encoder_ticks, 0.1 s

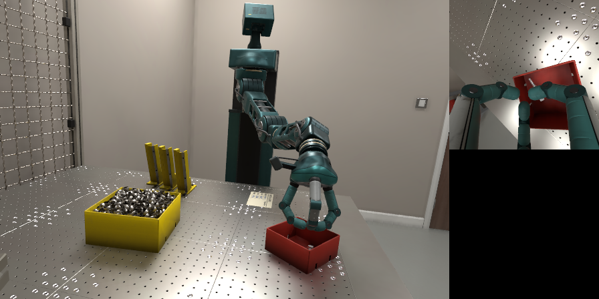R joints -23 62 41 -31 -42 -147, 782 232 71, 45 1 -89, -89 -2 -45, 17, tips 0 -17 137, 14 8 136, -15 9 136. Torso joints 512. Camera 1336 167 328, -96 -20 -19, -21 98 6
1785,2758,2510,1700,1570,371,17,0,-17,137,14,8,136,-15,9,136,512

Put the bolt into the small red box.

1784,2753,2630,1748,1467,300,35,0,-27,137,24,14,136,-24,14,136,512
